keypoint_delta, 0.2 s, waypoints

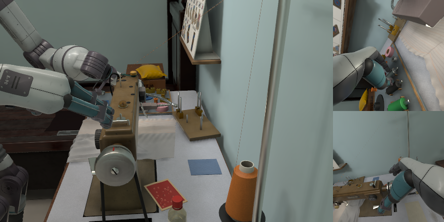R -185 241 537, 14 71 69, 98 0 -20, 119, tips 21 -14 152, 30 130 154, 6 130 155. L -145 512 1221, 3 87 49, -99 9 -11, 11, tips 21 -36 153, 23 -80 154, 9 -54 93. Base. Camera 547, -1 41 91, 100 2 0

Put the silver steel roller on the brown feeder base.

R500500500t500500500i500500500m500500500 L499506503497502496505501497t500501500i500500500m499500500 B500500500
